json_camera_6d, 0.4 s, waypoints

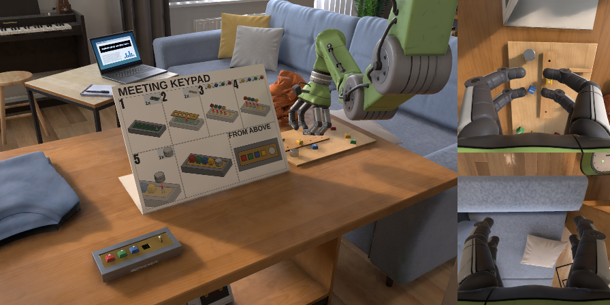R 935 -339 1481, -1 89 46, -85 24 -48, 126, tips 18 -74 147, 18 74 147, -18 74 147, -18 -74 147. L 221 -56 1227, -23 92 31, -51 -38 77, 24, tips 18 20 130, 18 -20 131, -18 -20 131, -18 20 131. Base. Camera 574, 1 -89 -46
{"right": {"position": [0.935, -0.339, 1.481], "rotation": [0.531, 0.390, -0.753, -0.848, 0.235, -0.476], "gripper": 0.126, "thumb": [0.018, -0.074, 0.147], "index": [0.018, 0.074, 0.147], "middle": [-0.018, 0.074, 0.147], "ring": [-0.018, -0.074, 0.147]}, "left": {"position": [0.221, -0.056, 1.227], "rotation": [-0.827, -0.014, -0.562, -0.515, -0.384, 0.767], "gripper": 0.024, "thumb": [0.018, 0.020, 0.130], "index": [0.018, -0.020, 0.131], "middle": [-0.018, -0.020, 0.131], "ring": [-0.018, 0.020, 0.131]}, "base": [0.000, 0.000, 0.000]}

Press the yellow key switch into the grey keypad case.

{"right": {"position": [0.934, -0.339, 1.481], "rotation": [0.530, 0.390, -0.753, -0.848, 0.235, -0.476], "gripper": 0.126, "thumb": [0.018, -0.074, 0.147], "index": [0.018, 0.074, 0.147], "middle": [-0.018, 0.074, 0.147], "ring": [-0.018, -0.074, 0.147]}, "left": {"position": [0.201, -0.043, 1.268], "rotation": [-0.829, -0.005, -0.560, -0.513, -0.394, 0.763], "gripper": 0.024, "thumb": [0.018, 0.021, 0.131], "index": [0.018, -0.020, 0.130], "middle": [-0.018, -0.019, 0.130], "ring": [-0.018, 0.021, 0.131]}, "base": [0.000, 0.000, 0.000]}
